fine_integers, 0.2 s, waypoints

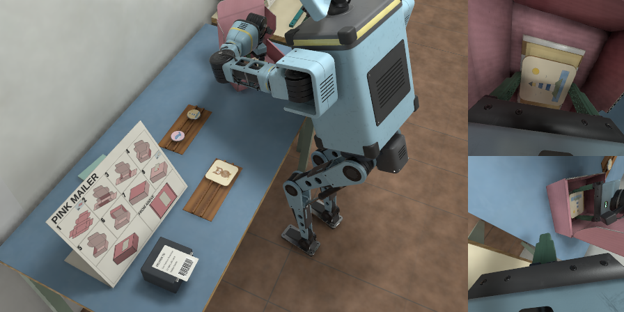R 401 -272 924, 21 58 -79, 27 74 62, 0. L 475 -40 834, 0 0 -100, -95 32 0, 94. Base. Camera -465 1170 2041, 42 -48 -77, -75 -66 0
40098,-27195,92382,4932,28243,9761,0,47513,-3971,83437,-18235,25527,-25,9427,0,0,0

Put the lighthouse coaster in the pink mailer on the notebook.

40100,-27196,92382,4935,28245,9763,30,47516,-3969,83433,-18237,25529,-24,10627,-17,-24,0
